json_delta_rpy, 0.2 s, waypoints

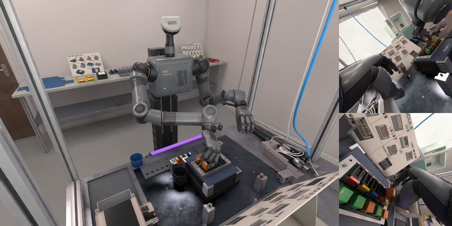R 659 -96 142, 8 -49 -87, 99 -9 14, 12, tips 16 27 123, 25 65 125, 6 45 63, -14 43 57. L 549 205 164, 42 -20 -88, -81 35 -47, 55, tips 17 -11 124, 27 -82 125, 6 -83 125, -16 -84 121. Base. Camera 1126 -445 692, -82 33 -47, 38 92 -3

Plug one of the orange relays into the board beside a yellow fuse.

{"right": {"position": {"x": -0.1, "y": -0.2, "z": -3.4}, "rotation": {"roll": 0.0, "pitch": 0.2, "yaw": 0.0}, "grip": 0.00, "thumb": {"thumb_x": 4.1, "thumb_y": 18.6, "thumb_z": -5.8}, "index": {"index_x": -1.0, "index_y": -18.9, "index_z": -6.4}, "middle": {"middle_x": 0.0, "middle_y": 0.1, "middle_z": 0.0}, "ring": {"ring_x": 0.1, "ring_y": 0.0, "ring_z": -0.1}}, "left": {"position": {"x": 0.4, "y": 0.0, "z": -0.5}, "grip": 0.58, "thumb": {"thumb_x": 0.1, "thumb_y": 0.3, "thumb_z": 0.0}, "index": {"index_x": -0.2, "index_y": -0.9, "index_z": 0.0}, "middle": {"middle_x": 0.0, "middle_y": 0.3, "middle_z": 0.0}, "ring": {"ring_x": -0.5, "ring_y": -0.4, "ring_z": 0.0}}}
